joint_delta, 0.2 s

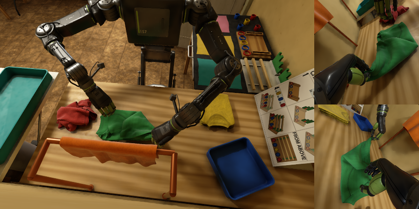R joints 68 61 -76 111 83 -52 -8, 459 -187 127, 0 0 -100, 58 82 0, 40, tips 15 19 125, 21 74 126, 4 75 125, -13 75 122, -28 77 109. L joints 70 29 -71 71 88 -59 -29, 587 84 114, 0 0 -100, -45 90 0, 0, tips 16 -46 122, 21 -60 126, 4 -53 124, -13 -50 122, -28 -52 110. Torso joints 438. Base. Camera 830 92 812, -51 -5 -86, -10 100 0

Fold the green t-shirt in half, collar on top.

R505485503481504493495500t500500500i500500500m500500500r500500500l500500500 L475511507481510509452500t502478489i498519492m500505497r500500500l500500500 B500500500
